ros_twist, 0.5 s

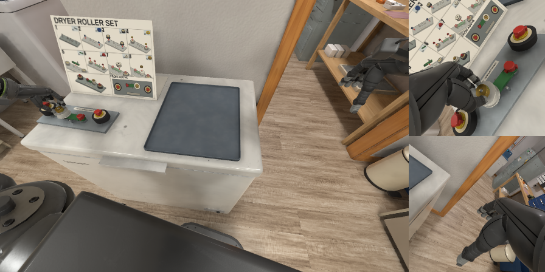R 498 -210 1093, 0 0 -100, 100 0 0, 81, tips 13 -10 103, 18 89 104, 3 89 105, -11 90 102, -24 88 86. L 359 688 916, 0 1 -100, -98 19 0, 13, tips 15 -27 104, 20 -57 106, 3 -48 103, -9 -36 47, -18 -35 43. Base. Camera 122 27 1320, 56 18 -81, 30 -95 0

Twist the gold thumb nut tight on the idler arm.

right_twist: {linear: {x: 0.000, y: 0.000, z: 0.000}, angular: {x: 0.00, y: 0.00, z: 0.00}}
right_gripper: {position: 0.081}
right_thumb: {thumb_x: 0.000, thumb_y: 0.000, thumb_z: 0.000}
right_index: {index_x: 0.000, index_y: 0.000, index_z: 0.000}
right_middle: {middle_x: 0.000, middle_y: 0.000, middle_z: 0.000}
right_ring: {ring_x: 0.000, ring_y: 0.000, ring_z: 0.000}
right_little: {little_x: 0.000, little_y: 0.000, little_z: 0.000}
left_twist: {linear: {x: -0.002, y: 0.009, z: 0.003}, angular: {x: 0.01, y: -0.01, z: 0.07}}
left_gripper: {position: 0.000}
left_thumb: {thumb_x: -0.003, thumb_y: 0.000, thumb_z: 0.002}
left_index: {index_x: 0.000, index_y: 0.000, index_z: 0.000}
left_middle: {middle_x: 0.000, middle_y: -0.001, middle_z: 0.002}
left_ring: {ring_x: 0.000, ring_y: 0.000, ring_z: 0.000}
left_little: {little_x: 0.000, little_y: 0.000, little_z: 0.000}
cmd_vel: {linear: {x: 0.000, y: 0.000}, angular: {z: 0.000}}
